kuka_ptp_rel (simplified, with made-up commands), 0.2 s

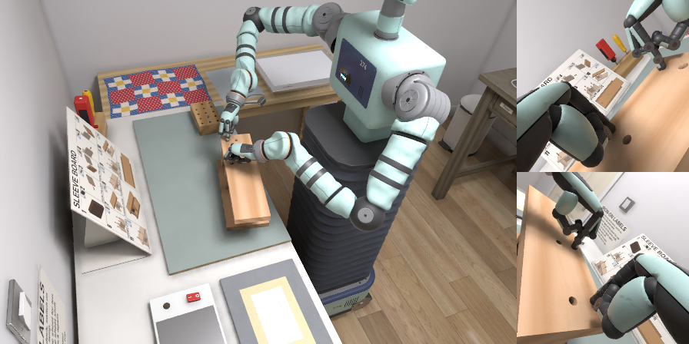R joints 48 66 -72 121 27 -31 70, 418 -116 1007, 20 30 -93, 72 60 35, 0, tips 18 37 68, 15 39 104, 5 36 63. L joints 30 28 -47 114 30 -66 59, 438 -2 1006, 26 -28 -92, -81 46 -37, 0, tips 18 -37 68, 15 -39 104, 5 -37 62. Torso joints 373. Base. Camera 721 860 1867, -28 -65 -70, -93 35 5

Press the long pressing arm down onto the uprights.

R: PTP_REL {A1 0.08, A2 1.14, A3 0.54, A4 2.15, A5 0.55, A6 -1.30, A7 0.64}
R: SET_index({index_x -0.1, index_y 1.5, index_z 0.0})
L: PTP_REL {A1 -0.38, A2 0.32, A3 0.43, A4 2.37, A5 0.60, A6 -2.20, A7 0.78}
